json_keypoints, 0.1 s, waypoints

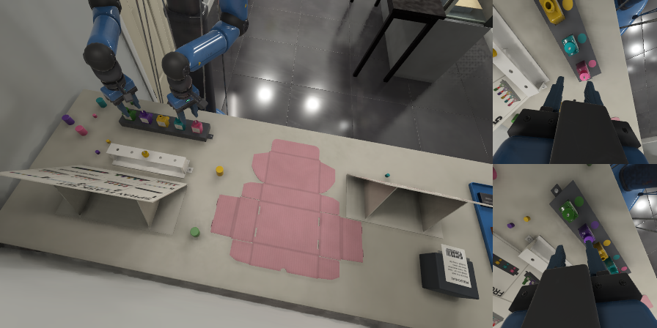R 336 -93 134, 0 0 -100, -89 46 0, 41. L 328 128 142, 1 0 -100, -80 61 -1, 42. Base. Camera 813 396 827, -44 -3 -90, -18 98 6
{"right": {"points": [335.5, -93.0, 253.7, 363.0, -107.1, 133.8, 308.8, -79.0, 133.6]}, "left": {"points": [326.3, 128.9, 262.0, 303.1, 147.0, 141.6, 352.2, 109.6, 142.4]}, "base": [0.0, 0.0, 0.000]}

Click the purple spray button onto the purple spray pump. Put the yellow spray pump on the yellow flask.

{"right": {"points": [349.4, -109.5, 251.5, 376.7, -116.8, 131.5, 322.8, -102.3, 131.4]}, "left": {"points": [341.9, 119.9, 263.4, 314.3, 133.4, 143.3, 369.7, 105.8, 143.4]}, "base": [0.1, -0.3, 0.000]}
